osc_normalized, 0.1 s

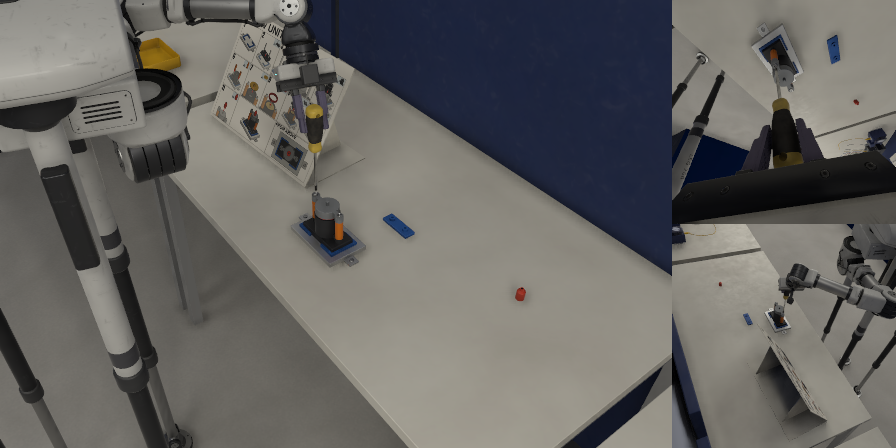R 551 96 269, 0 -52 -85, 100 0 0, 33. Base. Camera 231 -965 988, 24 71 -66, 95 -33 0

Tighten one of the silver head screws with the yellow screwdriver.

[0.000, 0.003, -0.002, 0.000, 0.000, 0.000, 1.00, 0.000, 0.000, 0.000]
